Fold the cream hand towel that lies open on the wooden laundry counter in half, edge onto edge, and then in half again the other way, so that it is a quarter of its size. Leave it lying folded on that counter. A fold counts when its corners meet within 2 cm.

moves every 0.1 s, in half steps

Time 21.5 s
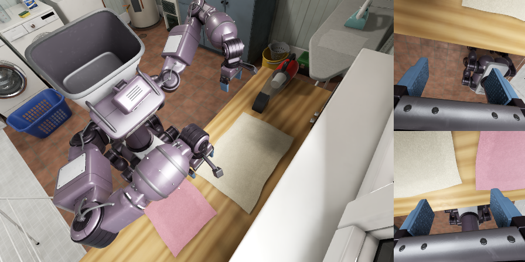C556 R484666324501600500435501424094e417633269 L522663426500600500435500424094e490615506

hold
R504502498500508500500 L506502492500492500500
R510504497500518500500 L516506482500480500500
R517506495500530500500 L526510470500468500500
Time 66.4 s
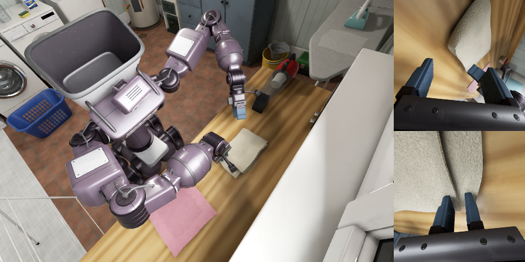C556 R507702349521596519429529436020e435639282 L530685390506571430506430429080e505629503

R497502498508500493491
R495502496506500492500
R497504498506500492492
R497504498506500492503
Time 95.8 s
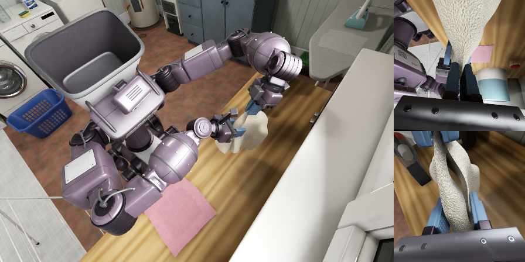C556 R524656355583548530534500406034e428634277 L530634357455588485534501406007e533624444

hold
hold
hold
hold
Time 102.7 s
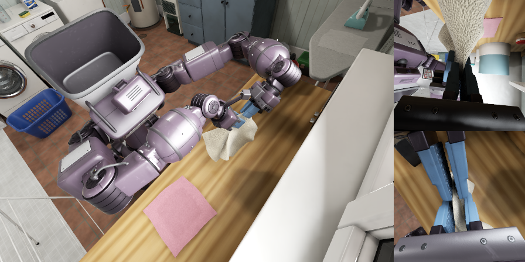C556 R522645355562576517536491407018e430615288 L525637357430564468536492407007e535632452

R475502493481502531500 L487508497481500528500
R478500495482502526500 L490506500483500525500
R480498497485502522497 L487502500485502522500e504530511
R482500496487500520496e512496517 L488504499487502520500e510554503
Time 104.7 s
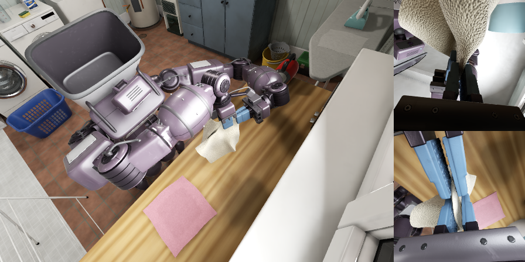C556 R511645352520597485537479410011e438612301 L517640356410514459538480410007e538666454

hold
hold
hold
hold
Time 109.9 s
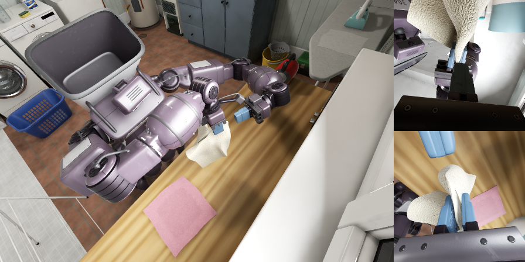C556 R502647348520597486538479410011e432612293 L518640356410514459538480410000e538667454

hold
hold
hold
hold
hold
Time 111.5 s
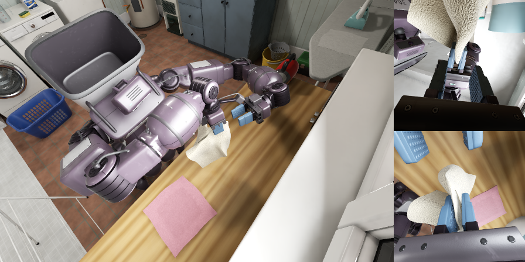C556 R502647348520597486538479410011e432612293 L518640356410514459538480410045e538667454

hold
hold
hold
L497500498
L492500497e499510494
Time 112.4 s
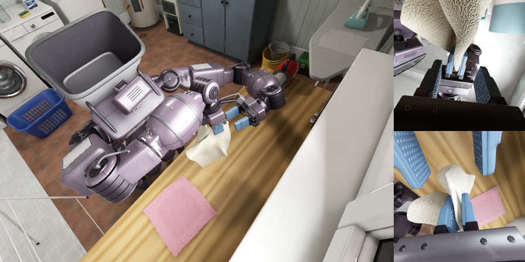C556 R502647348520597486538479410011e432612293 L512641353410514459538480410055e539672450

L467502487500500500495e497530478
L477504490e498524483
L487504494500500500495e499516489
hold
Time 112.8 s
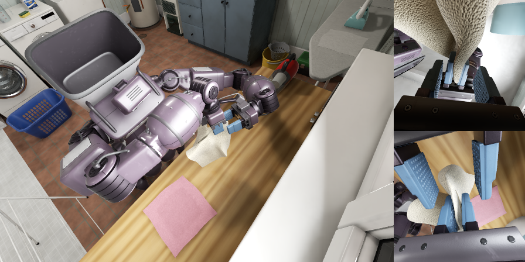C556 R502647348520597486538479410011e432612293 L506642351410514459538480410050e538678446

L500498500500500500495
hold
L500500500500500500495
hold
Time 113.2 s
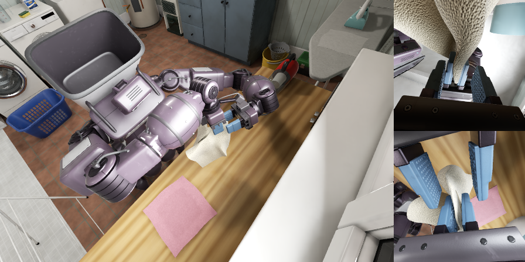C556 R502647348520597486538479410011e432612293 L506642351410514459538480410045e538678446

L500500500500500500495
hold
L500500500500500500495
hold
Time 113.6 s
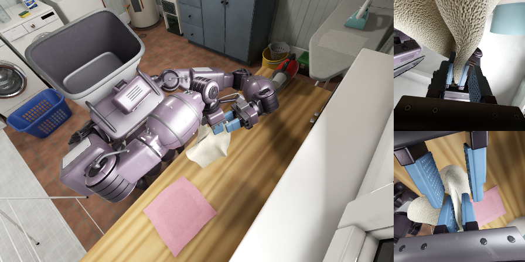C556 R502647348520597486538479410011e432612293 L506642351410514459538480410035e538677446

L500500500500500500495
hold
L500500500500500500495
hold
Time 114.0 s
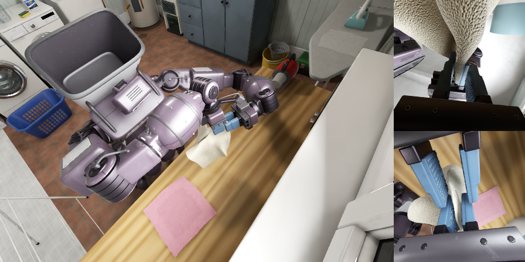C556 R502647348520597486538479410011e432612293 L506642351410514459538480410025e538678446

L500500500500500500495
hold
L500500500500500500495
hold
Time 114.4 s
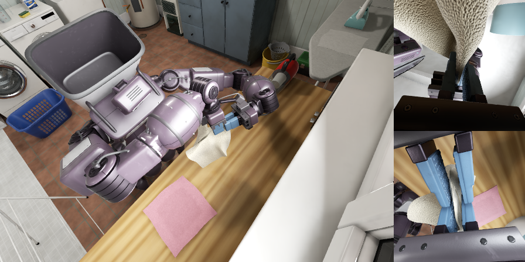C556 R502647348520597486538479410011e432612293 L506642351410514459538480410015e538678446

L500500500499500502495
hold
R499500502 L501500498500500500497
hold
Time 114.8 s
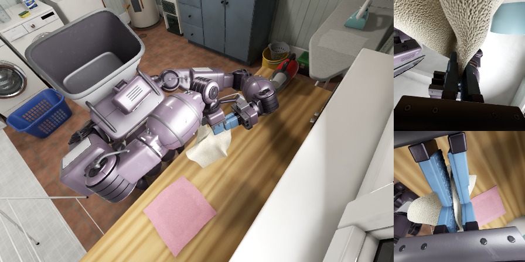C556 R502647348520597485537479410011e432612293 L506642351410513459538480410009e538678446

L500500500498500499497
hold
hold
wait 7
R499500502500500500504
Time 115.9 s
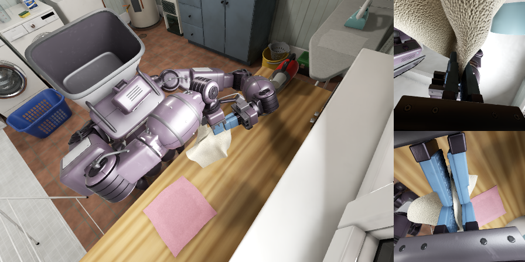C556 R502647348520597485537478410011e432612293 L506642351410514459538480410008e538678446

hold
hold
hold
R500500500502498501497
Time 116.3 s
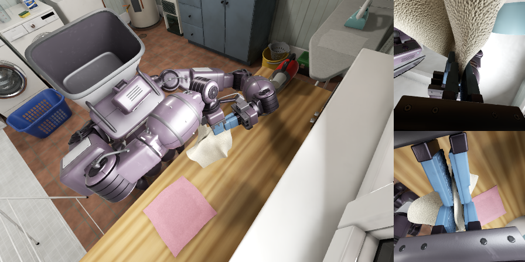C556 R502647348521597485537478410016e432612293 L506642351410514459537480410008e538678446

hold
R500500500500500500500
R500500500500500500509
hold
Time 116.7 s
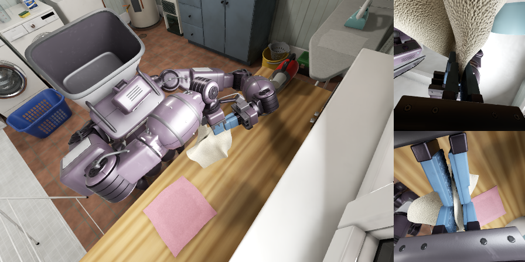C556 R502647348521597486538479410014e432612293 L506642351410514459537479410008e538678446

hold
hold
hold
hold
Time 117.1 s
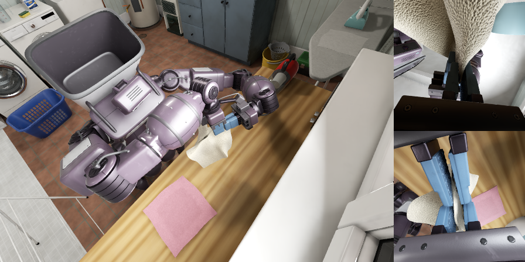C556 R502647348520597486538479410015e432612293 L506642351410514459538479410008e538678446

hold
hold
hold
hold
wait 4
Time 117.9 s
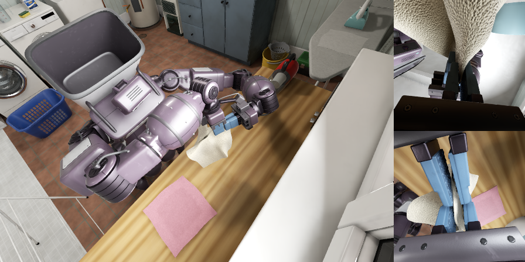C556 R502647348520597486538479410015e432612293 L506642351410514459538479410008e538678446

hold
hold
R497500500
R494500498
R491500495
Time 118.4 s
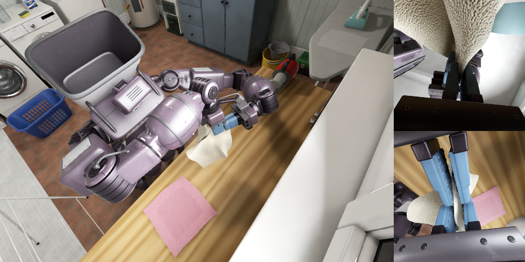C556 R502647348521597486538479410015e432612293 L506642351410514459537479410008e538678446

R489502494 L503498500
R487504494
R487504494
R487504494
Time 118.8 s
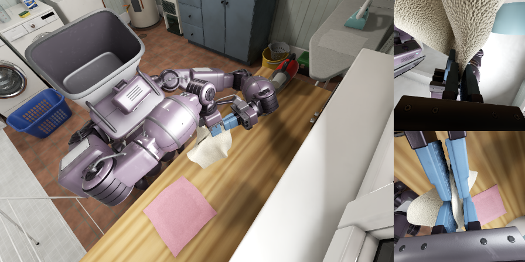C556 R500647347521597486538479410015e430612291 L506642351410514460537480410008e538678446

R487504494
R487504494
R487504494
R487504494
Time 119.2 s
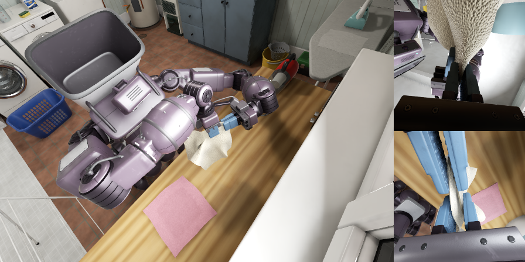C556 R498648346521597486538479410015e429612289 L506642351410514460537480410008e538678446

R487504494
R487504494
R487502494
R489502494
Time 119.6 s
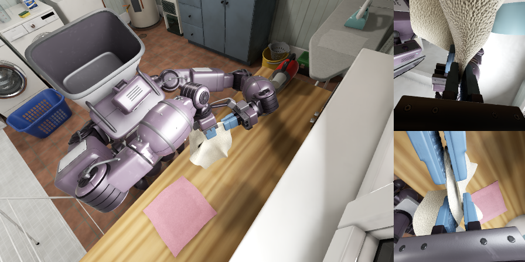C556 R495648345521597486538479410015e427613287 L506642351410514460537479410008e538678446

hold
hold
hold
hold
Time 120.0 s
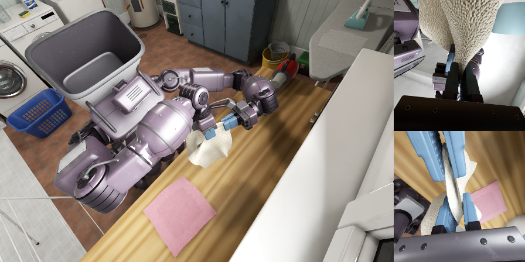C556 R495649344521597486538479410015e427613287 L506642351410514459537479410008e538678446

hold
hold
hold
hold
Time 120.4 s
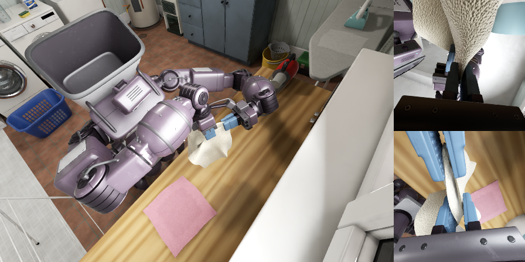C556 R495649344521597486538479410015e427613287 L506642351410514459537479410008e538678446

hold
hold
hold
hold
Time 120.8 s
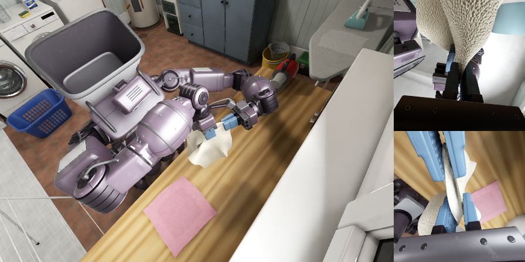C556 R495649344521597486538479410015e427613287 L506642351410514459537479410008e538678446

hold
hold
hold
hold
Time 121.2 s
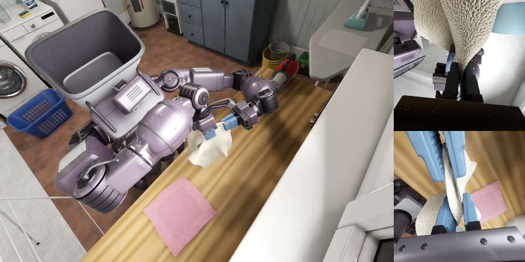C556 R495649344521597486538479410015e427613287 L506642351410514459537479410008e538678446

hold
hold
hold
hold
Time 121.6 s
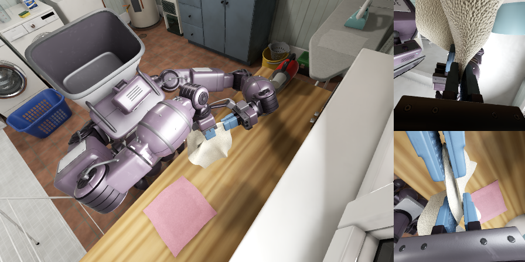C556 R495649344521597486538479410015e427613287 L506642351410514459537479410008e538678446

hold
hold
hold
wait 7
R497504500499500502505
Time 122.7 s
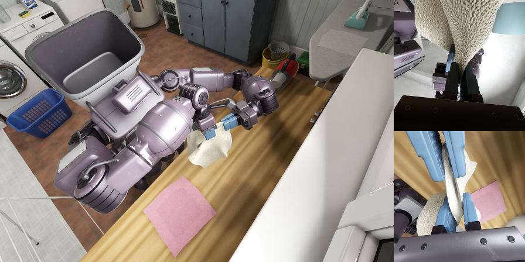C556 R495649344521597486538479410015e427613287 L506642351410514459537479410008e538678446

R498506499
R497508498
R498512496
R500512497
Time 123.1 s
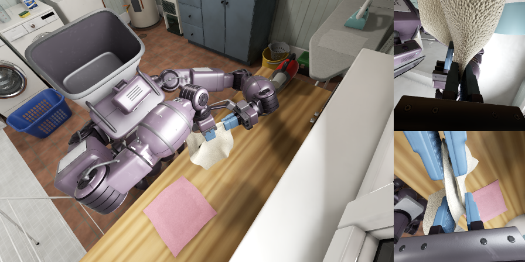C556 R494650344520597486538479410020e427613287 L506642351410514459538479410008e538678446

R500512497
R500512497
R500512497
R500512497
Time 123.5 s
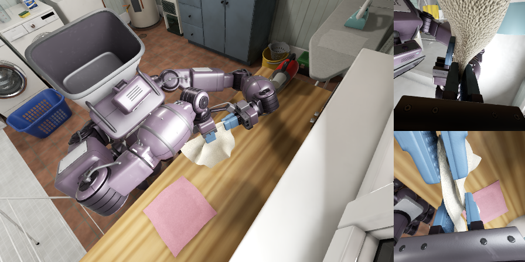C556 R494653344520597486538479410021e427615286 L506642351410514459538479410008e538678446

R498512496
R498510496
R500510497
R500512497
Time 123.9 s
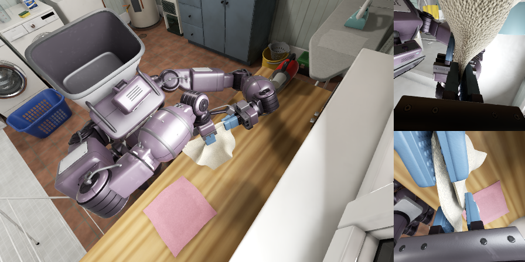C556 R494655343520597486538479410021e427616285 L506642351410514459538479410008e538678446

R498512496
R498512496 L500500500
R500512497e498500499
R498508499
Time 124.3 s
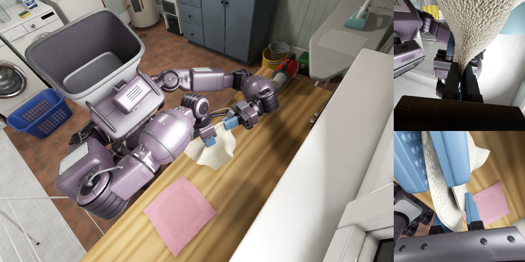C556 R494657342520597486538479410021e427617284 L506642351410514459538479410008e538678446

hold
hold
hold
hold
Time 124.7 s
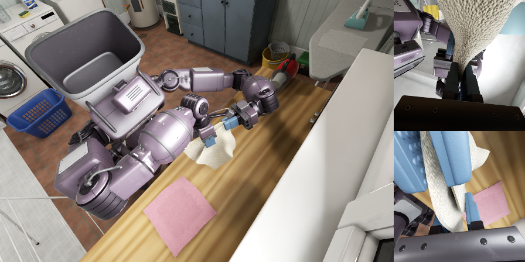C556 R494658342520597486538479410021e426616284 L506642351410514459538479410008e538678446

hold
hold
hold
hold
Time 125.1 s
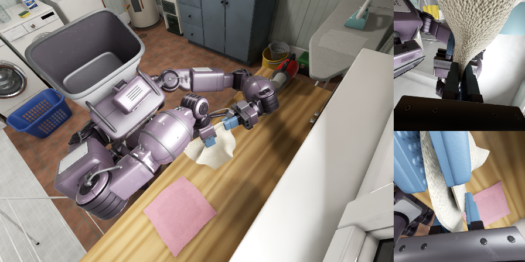C556 R494658342520597486538479410021e426616284 L506642351410514459538479410008e538678446

hold
hold
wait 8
R508502503505500494500 L503496502502498497500
R513502506510498487500 L506492505505498491500e502492497
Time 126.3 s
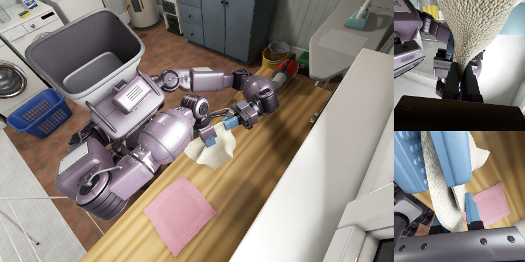C556 R494658342521597486538479410021e426617284 L506642351410514459538480410008e538677446

R518500506511496483500 L508490506508498486500e502492491
R523500510512496481500 L509488505512498484500e503480492
R526500515515496478500 L512486507512496481500
R528500517514496476500 L513486510513496480500
